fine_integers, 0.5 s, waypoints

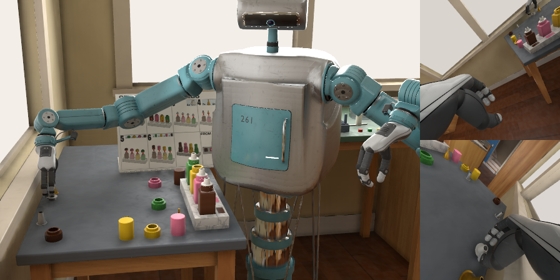R 493 -537 34, 0 0 -100, 77 64 0, 31, tips 15 24 124, 21 70 126, 4 70 125. L 329 390 198, 0 0 -100, -87 50 0, 31, tips 15 -24 124, 21 -70 125, 4 -70 125. Base. Camera 1464 605 588, -83 -49 -26, -51 86 1
49318,-53716,3388,-13276,-28433,-38,3071,1531,2418,12414,2104,7000,12572,389,6978,12550,32859,38950,19775,15765,-27168,-32,3060,1481,-2433,12428,2124,-6974,12515,389,-7011,12537,0,0,0

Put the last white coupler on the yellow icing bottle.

49323,-53715,2836,-13279,-28435,-26,2192,1531,2818,12414,2104,6400,12572,389,6478,12550,32862,38955,19752,15765,-27168,-29,3115,1501,-2487,12427,2098,-7033,12518,392,-6963,12531,5,-1,3
